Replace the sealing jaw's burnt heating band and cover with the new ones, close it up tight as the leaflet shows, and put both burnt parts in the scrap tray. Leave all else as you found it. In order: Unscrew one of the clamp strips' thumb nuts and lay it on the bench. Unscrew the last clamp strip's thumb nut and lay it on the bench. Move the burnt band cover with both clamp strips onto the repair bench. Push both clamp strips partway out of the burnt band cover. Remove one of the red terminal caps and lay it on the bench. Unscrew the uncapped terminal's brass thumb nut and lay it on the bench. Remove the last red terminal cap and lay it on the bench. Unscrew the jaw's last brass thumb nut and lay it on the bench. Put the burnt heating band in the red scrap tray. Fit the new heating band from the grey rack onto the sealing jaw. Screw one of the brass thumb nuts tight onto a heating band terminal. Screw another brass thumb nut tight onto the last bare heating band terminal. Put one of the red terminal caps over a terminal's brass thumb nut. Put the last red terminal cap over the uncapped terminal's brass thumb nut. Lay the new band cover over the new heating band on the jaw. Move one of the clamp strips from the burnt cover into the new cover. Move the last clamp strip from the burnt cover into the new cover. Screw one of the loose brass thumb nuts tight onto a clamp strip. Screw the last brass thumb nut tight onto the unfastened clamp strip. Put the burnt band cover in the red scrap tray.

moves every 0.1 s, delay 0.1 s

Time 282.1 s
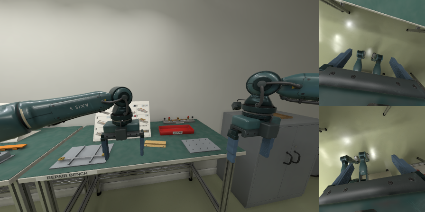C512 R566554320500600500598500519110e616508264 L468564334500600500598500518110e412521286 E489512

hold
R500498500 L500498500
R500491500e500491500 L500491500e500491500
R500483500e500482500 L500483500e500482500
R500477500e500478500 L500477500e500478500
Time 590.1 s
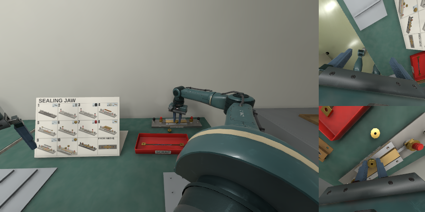C527 R528608399500600500410500544025e574546340 L405557289500600500563500578110e394515215 E449528

R500502500500504500500
R500501500500525500500
R500501500500546500500
R500501500501555500500
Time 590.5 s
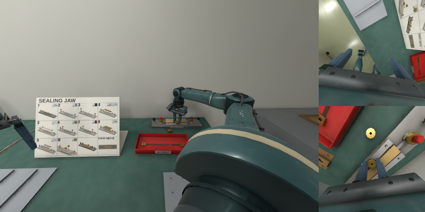C527 R528609399500600500425500566025e574546340 L405557289500600500563500578110e394515215 E449528

R500501500501557499500
R500501500500557499500
R500501500500557500500
R500501500501557500500
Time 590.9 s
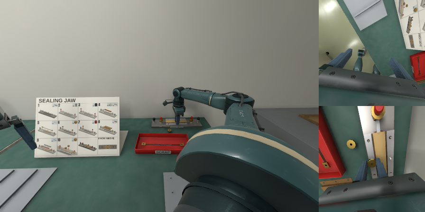C527 R528609399500600500501500600025e574546340 L405557289500600500563500578110e394515215 E449528

R500501500501557500500
R500501500500557500500
R500501500500557499500
R500501500500557499500
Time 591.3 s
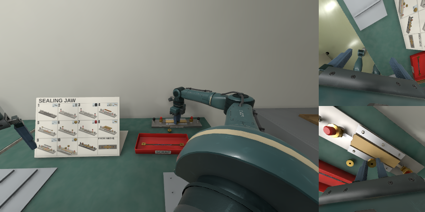C527 R528609399500600500578500563025e574546340 L405557289500600500563500578110e394515215 E449528

R500501499501557500500
R500501499501557500500
R500501499500557500500
R500501499500557500500
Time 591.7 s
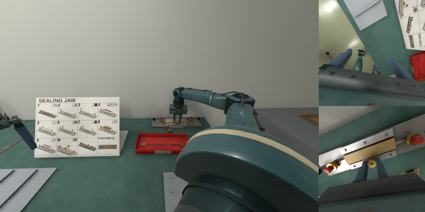C527 R528609399500600501598500480025e574546340 L405557289500600500563500578110e394515215 E449528

R499501499500557499500
R499501499500557499500
R499501499500549500510
R499501500500509500507
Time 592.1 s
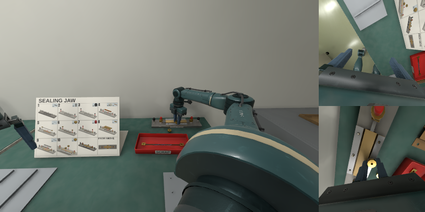C527 R528609399500600500549500413025e574546340 L405557289500600500563500578110e394515215 E449528

R499501500500465500500
R500500500500446500500
R501499500499443500500
R500499500499443500500
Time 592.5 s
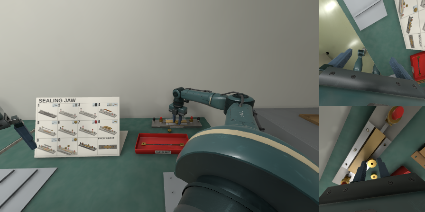C527 R528609399500600501584500446032e574546340 L405557289500600500563500578110e394515215 E449528

R500500500499443501500
R500500500499443501500
R500500500500443500500
R500500500500443500500
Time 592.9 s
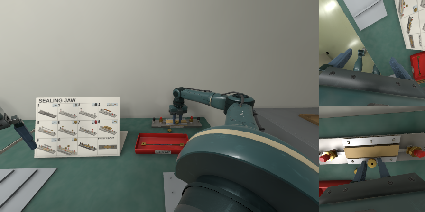C527 R528609399500600500595500530032e574546340 L405557289500600500563500578110e394515215 E449528

R500500500499443500500
R500500500499443500500
R500501500500443500500
R500500500500443500500
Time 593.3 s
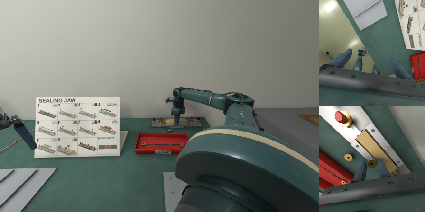C527 R528609399500600500537500593032e574546340 L405557289500600500563500578110e394515215 E449528

R500500500499443500500
R500500500499443500500
R500500500500443501500
R500500500500442501500
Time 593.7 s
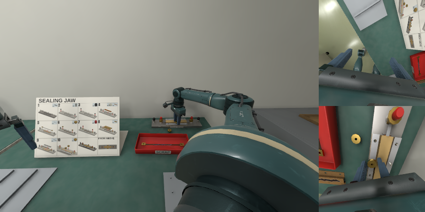C527 R528609399500600500453500588032e574547340 L405557289500600500563500578110e394515215 E449528

R500500500500451500487
R500500500500492500500
R500500500500535500500
R500500500500554500500
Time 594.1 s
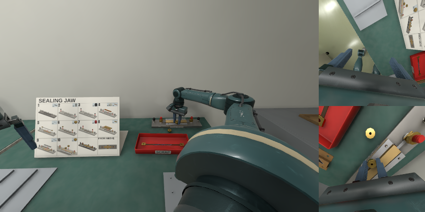C527 R528609399500600500424500565024e574546340 L405557289500600500563500578110e394515215 E449528

R500500500500557499500
R500500500500557499495
R500500500501557500500
R500500500501557500500
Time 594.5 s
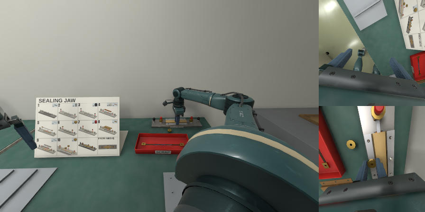C527 R528609399500600500502500600024e574547340 L405557289500600500563500578110e394515215 E449528

R500500500500557499500
R500500500500557499500
R500500499501557499500
R500500499501557499500
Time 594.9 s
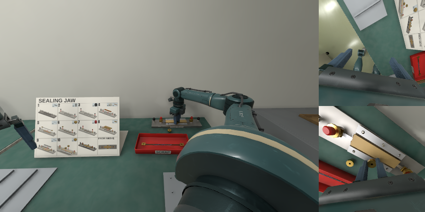C527 R528609399500600500578500563024e574547340 L405557289500600500563500578110e394515215 E449528

R500500499501557500500
R500500499500557500500
R500500499500557499500
R500500499500557499500
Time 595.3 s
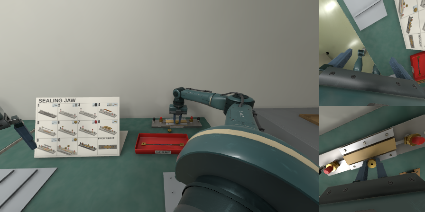C527 R528609399500600500598500480023e574547340 L405557289500600500563500578110e394515215 E449528

R499500499500557500500
R499500499501557500500
R499500499500553499500
R499500499500533500500
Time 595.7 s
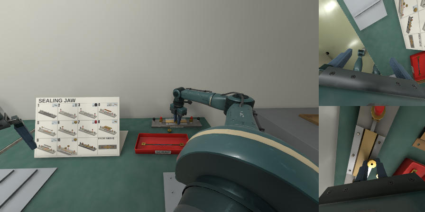C527 R528609399500600500548500412024e574547340 L405557289500600500563500578110e394515215 E449528

R499500500500511500500
hold
hold
R499500500500475500510
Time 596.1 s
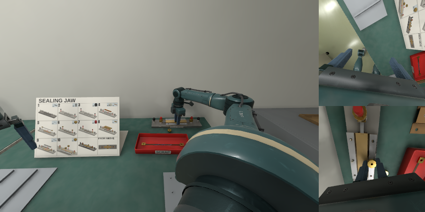C527 R528609399500600500530500405023e574547340 L405557289500600500563500578110e394515215 E449528

R499500500500451501509
R499500499499443501500
R500500500499443500500
R500500500500443500500
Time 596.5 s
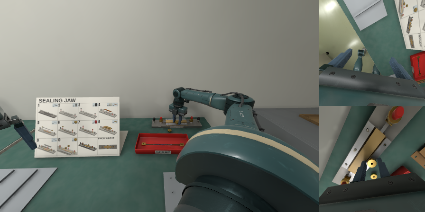C527 R528609399500600500584500446032e574547340 L405557289500600500563500578110e394515215 E449528

R501500500500443500500
R501500500499443500500
R500500500499443500500
R500500500500443500500
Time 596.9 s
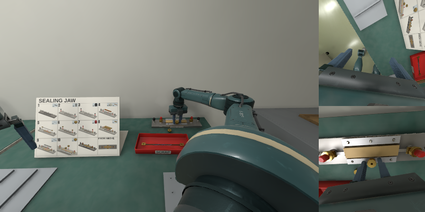C527 R528609399500600500595500531032e574547340 L405557289500600500563500578110e394515215 E449528

R500500500500443500500
R500500500499443500500
R500500500499443500500
R500500500499443500500
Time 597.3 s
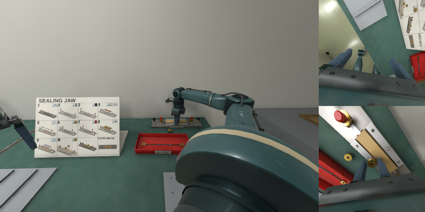C527 R528609399500600500537500593032e574547340 L405557289500600500563500578110e394515215 E449528

R500500500500443501500
R500500500500443501500
R500500500499443500500
R500500500499443500500
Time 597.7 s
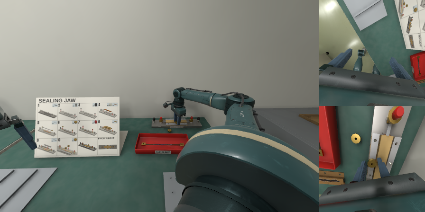C527 R528609399500600500453500588032e574546340 L405557289500600500563500578110e394515215 E449528

R500500501500451500486
R500500500501491500500
R500500500501535500500
R500500500500554500500
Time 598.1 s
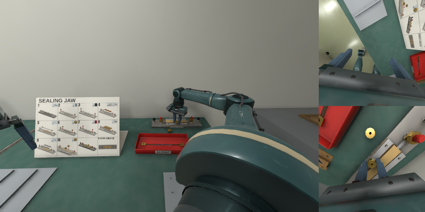C527 R528609399500600500424500566025e574547340 L405557289500600500563500578110e394515215 E449528

R500500500500557500500
R500500500501557500500
R500500500501557499500
R500500500500557499500
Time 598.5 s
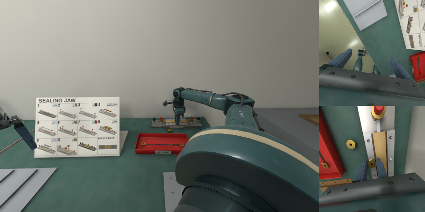C527 R528609399500600500502500600025e574547340 L405557289500600500563500578110e394515215 E449528

R500500500500557500500
R500500500501558500500
R500500500501557500500
R500500500501557499500
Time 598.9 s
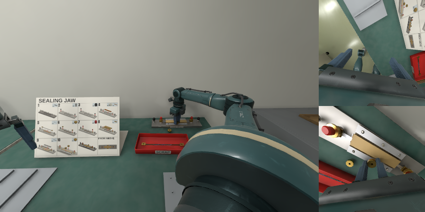C527 R528609399500600500578500562025e574547340 L405557289500600500563500578110e394515215 E449528

R500500500501557499500
R500500500501557500500
R500500500500557500500
R500500500500557500500
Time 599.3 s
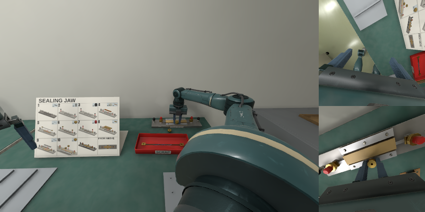C527 R528609399500600500598500480025e574547340 L405557289500600500563500578110e394515215 E449528

R500500500501557500500
R500500500501557499500
R500500500500549499510
R500500500500509500507
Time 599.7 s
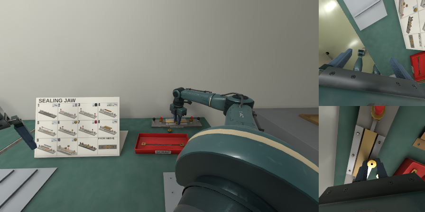C527 R528609399500600500549500413025e574547340 L405557289500600500563500578110e394515215 E449528

R500500500500465501500
R500500500499446500500
R500500500499443500500
R500500500500443501500
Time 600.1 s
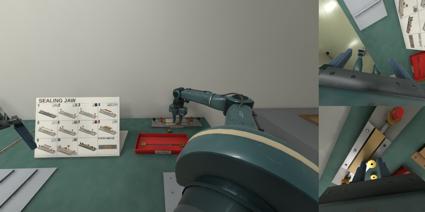C527 R528610399500600500584500446035e574547340 L405557289500600500563500578110e394515215 E449528

R500500500500443500500
R500500500499443500500
R500500500499443500500
R500500500500443500500
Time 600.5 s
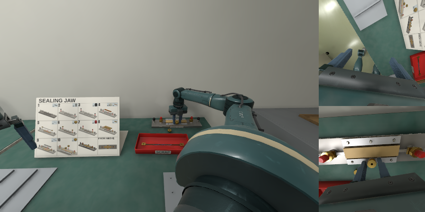C527 R528610399500600500595500531032e574547340 L405557289500600500563500578110e394515215 E449528

R500500500500443500500
R500500500499443500500
R500500500499443500500
R500500500499443501500
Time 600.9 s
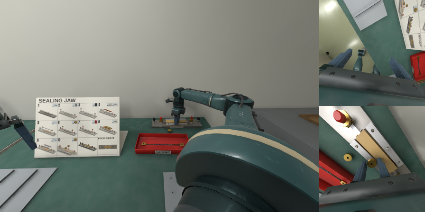C527 R528610399500600500537500593032e574547340 L405557289500600500563500578110e394515215 E449528

R500500500499443500500
R500500500500443500500
R500500500500443501500
R500500500500443500500
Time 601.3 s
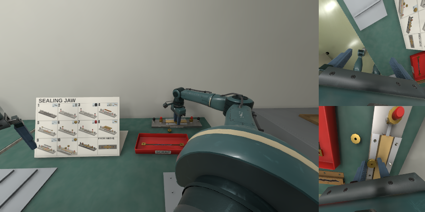C527 R528609399500600500452500588032e574548340 L405557289500600500563500578110e394515215 E449528

R500500500500451500487
R500500500500491500500
R500500500500535500500
R500500500500554500500
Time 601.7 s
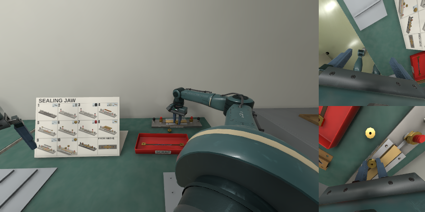C527 R528610399500600500424500565025e574547340 L405557289500600500563500578110e394515215 E449528

R500500500501557500500
R500500500501557500493
R500500500500557500504
R500500500500558500500
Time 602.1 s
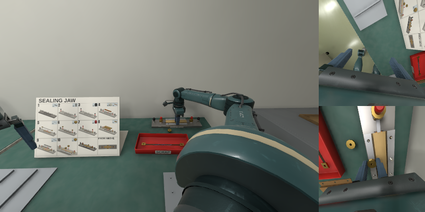C527 R528610399500600500501500600025e574547340 L405557289500600500563500578110e394515215 E449528

R500500500500557499500
R500500500501557499500
R500500500501557500500
R500500500501557500500
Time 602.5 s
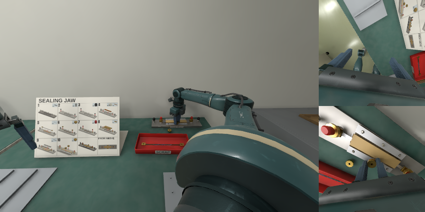C527 R528610399500600500578500563025e574548340 L405557289500600500563500578110e394515215 E449528

R500500500501557500500
R500500500500557499500
R500500500500557499500
R500500500501557500500
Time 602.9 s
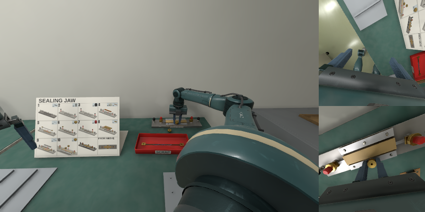C527 R528610399500600500598500480025e574548340 L405557289500600500563500578110e394515215 E449528

R500500500501557500500
R500500500501557499500
R500500500500553499500
R500500500500533500500
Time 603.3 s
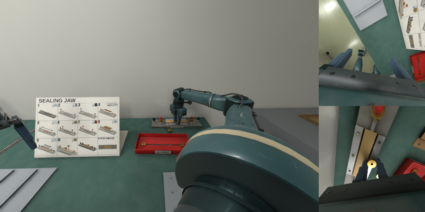C527 R528610399500600500548500412025e574548340 L405557289500600500563500578110e394515215 E449528

hold
R500500500500502500500
hold
hold
